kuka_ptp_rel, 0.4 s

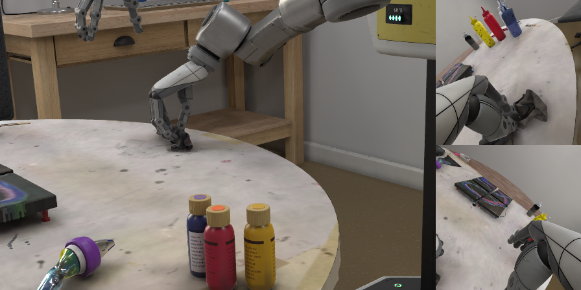R joints 19 88 -5 129 70 -74 47, 548 -439 213, 0 0 -100, 100 0 0, 104, tips 9 -10 133, 25 112 135, 7 113 135, -11 113 131. L joints 90 3 -95 93 44 -66 94, 524 -285 17, 0 0 -100, -87 50 0, 0, tips 17 -42 134, 27 -55 136, 5 -53 136, -11 -52 131. Torso joints 590. Camera 1280 832 357, -59 -76 -26, -78 62 -5

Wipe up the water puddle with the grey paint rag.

R: PTP_REL {A1 -0.04, A2 0.02, A3 0.05, A4 -0.01, A5 0.03, A6 0.02, A7 -0.02}
L: PTP_REL {A1 -0.15, A2 2.48, A3 -0.66, A4 3.05, A5 -0.80, A6 -0.03, A7 0.92}
L: GRIP(0.2)
